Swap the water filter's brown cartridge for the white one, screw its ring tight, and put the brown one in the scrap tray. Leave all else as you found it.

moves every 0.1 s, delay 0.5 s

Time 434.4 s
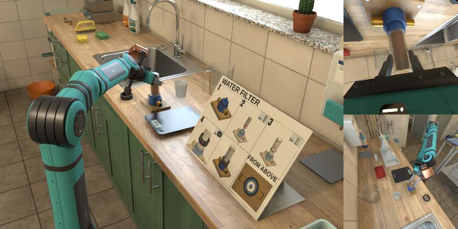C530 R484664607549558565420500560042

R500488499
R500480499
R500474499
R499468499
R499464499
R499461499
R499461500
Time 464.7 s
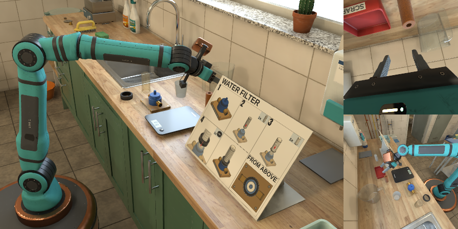C530 R550652586570558542449500586060

R505498494500514499500
R505498494499513500500
R505498493499513500500
R506499493500514500500
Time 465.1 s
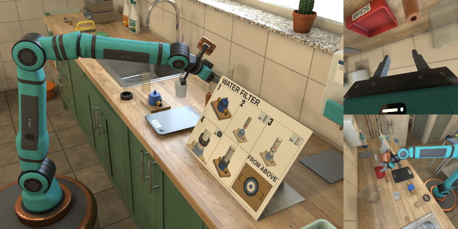C530 R553652583578558523472499596060

R506499493500514499500
R506499492500515500500
R506498491500515500500
R508498491500517500500
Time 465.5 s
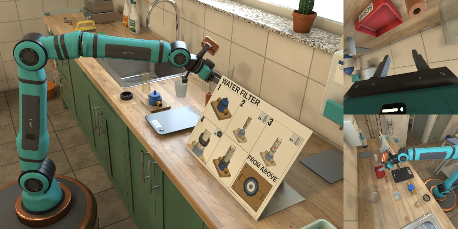C530 R556652581581557509489500599060

R510499489500519500500
R512500488499520500500
R513500487499520499500
R513500486499520499500
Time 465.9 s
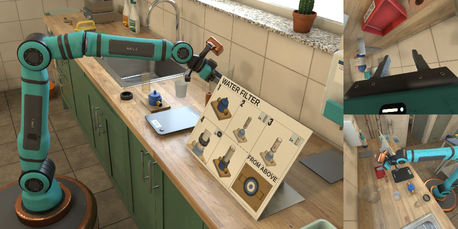C530 R559652578582557495506500600060

R513501484500521499500
R514502483500521500500
R514502483500521500500
R515503483499521500500
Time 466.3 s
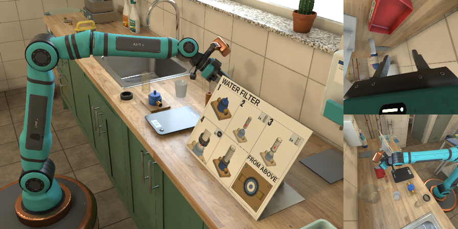C530 R562653575579558480525499597060

R514503482499521500500
R514504480499520500500
R514503479499520500500
R514505477499520500500
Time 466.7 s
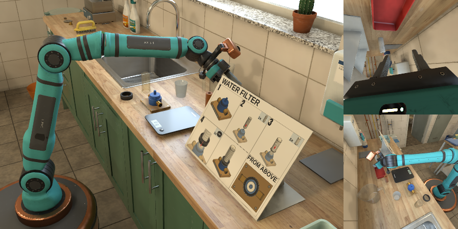C530 R568653569570557458552499586060

R514507476500521500500
R514510472500521500500
R515511469499521500500
R516513466499520500500
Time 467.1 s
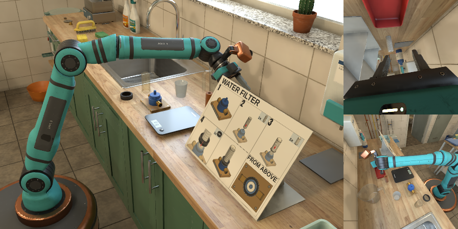C530 R574655562557558441572500570060

R516515465499520500500
R513515466499518500500
R511513470499516500500
R508509478499512500500
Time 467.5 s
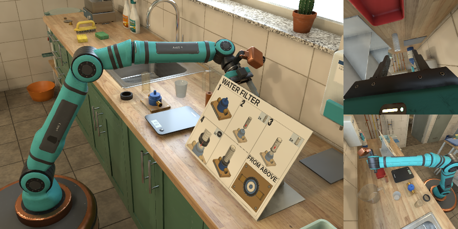C530 R579658553540558429587499549060

R506505484500509500500
R503502491
hold
hold
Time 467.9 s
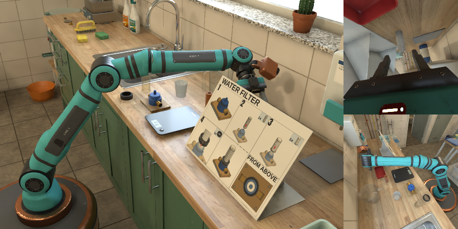C530 R585664540521558421597500526060

hold
hold
hold
hold
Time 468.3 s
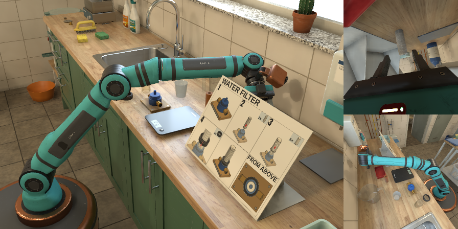C530 R589667534511558419599500514060

R498497501
R497497502
hold
R498498502
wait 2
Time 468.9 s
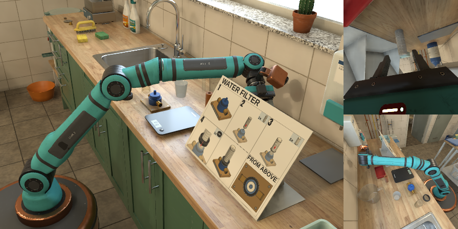C530 R589667534511558419599500514060

hold
R499501498
R500504494500500500503
R501508489
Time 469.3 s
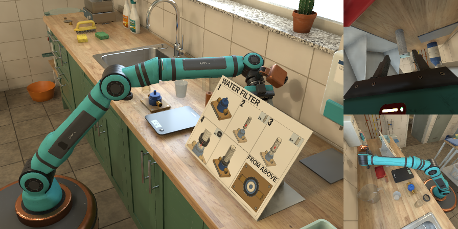C530 R588667534511558419599500514060

R501510486500500499494
R502511483
R502511480500500499495
R504512478
R504512478
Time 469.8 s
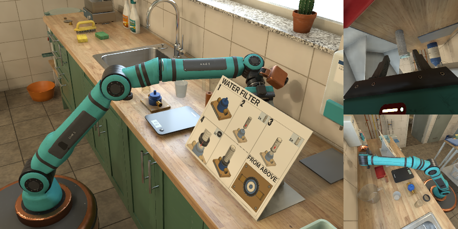C530 R589668533511558419599500514063

R503510479
R501508481499500500497
R500505486499500500507
R499503491
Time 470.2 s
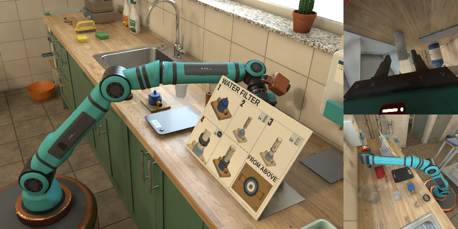C530 R590673526512558419599499514055

hold
R498499498
hold
R499499500500500500460
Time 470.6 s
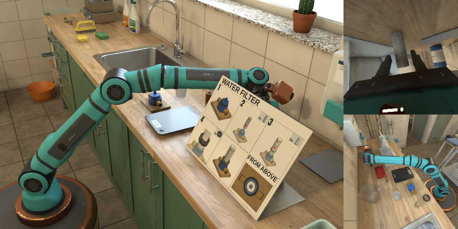C530 R591677519512557419599500514052

R499498500500500500460
R499498500500500500460
R498498500500500500468
hold
hold
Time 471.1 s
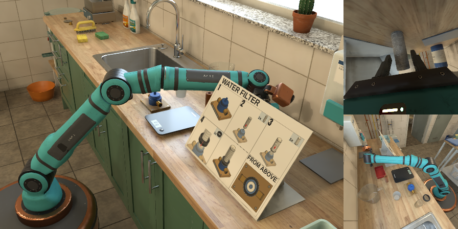C530 R591678517512557419599500514052

hold
hold
R499492502
R499485504
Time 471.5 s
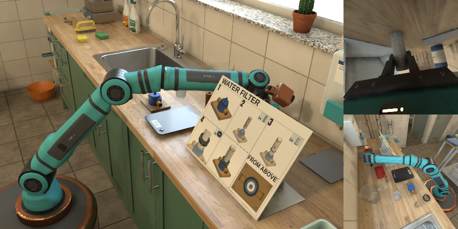C530 R591678517511557419599500514031

R497475508
R494468512
R489465520500499500500
R485465529500497500500
R481469535500496500500
R478472538500495499500
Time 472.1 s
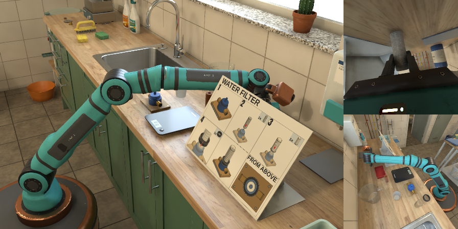C530 R591676518511557419599500514031

R476479539500494500500
R474482539500493500500
R473485540501492500500
R472486539501491500500
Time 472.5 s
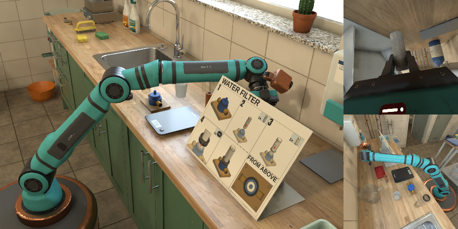C530 R589665524512557419599500515031

R470487539501490500500
R467487537500488500500
R465487536500487500500
R463488534501485500500
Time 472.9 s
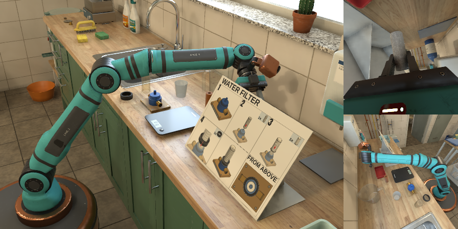C530 R581657538518557420597500522031

R462490533501485500500
R461491532501484500500
R460492531501485500500
R459492529501485500500
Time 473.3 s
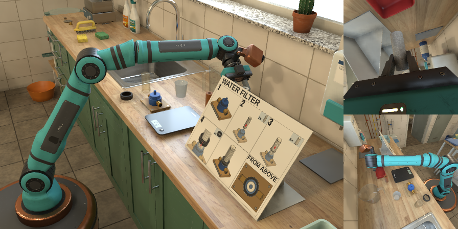C530 R571653552528557423594500534031

R458494529501486500500
R458495529500486500500
R458498529500487500500
R457499527500488500500
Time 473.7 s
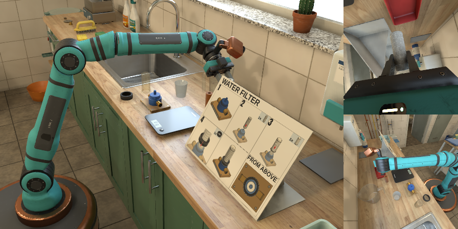C530 R557650564542557429586500551031

R455499526501489500500
R453498524501489500500
R453499523501489501500
R453500521501490501500
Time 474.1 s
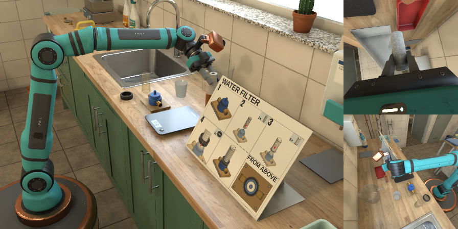C530 R543648574554557438575500566031

R453501521501490501500
R452501520500491500500
R452501519500491500500
R453502519500491500500
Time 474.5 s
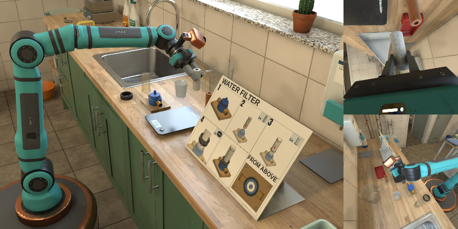C530 R529648583562556445566500575031

R453504519501490501500
R453505518501490501500
R457508516501492501500
R465511514500494500500
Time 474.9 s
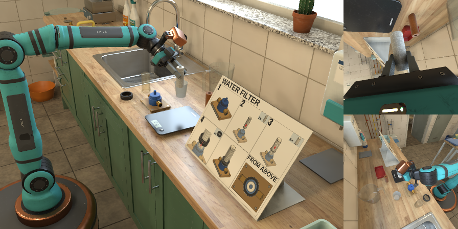C530 R510648592569557455555500584031

R477513511500495500500
R486512507
R493507502
hold
